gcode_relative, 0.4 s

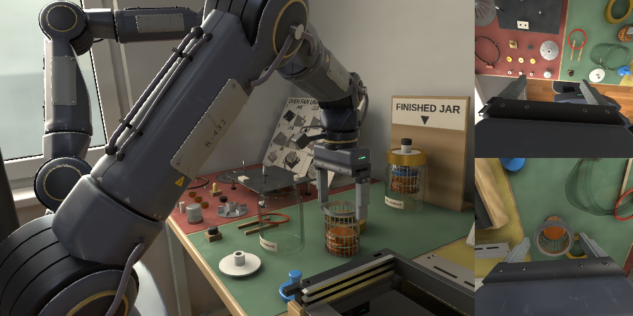R 546 -48 101, 0 0 -100, 0 100 0, 100. L 420 257 275, 0 0 -100, 0 -100 0, 110. Camera 104 -551 368, 40 89 -23, 90 -42 -9

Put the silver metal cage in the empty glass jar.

T1 G91 G1 X-0.1 Y0.0 Z0.0 A0.0 B-0.3 C0.0 S77.0
